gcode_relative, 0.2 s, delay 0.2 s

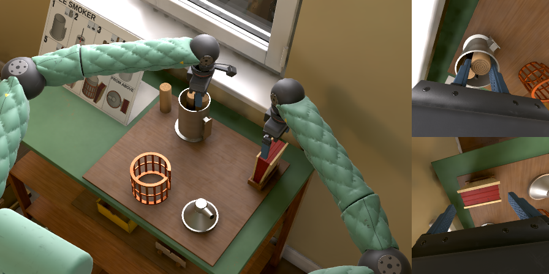R 776 -344 984, 0 0 -100, -96 27 0, 109. L 870 -81 958, 0 0 -100, -100 -4 0, 38. Camera -221 -411 2320, 57 16 -81, 33 -94 5

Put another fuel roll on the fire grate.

T2 G91 G1 X1.5 Y0.8 Z-6.2 A0.0 B0.0 C0.0 S32.3
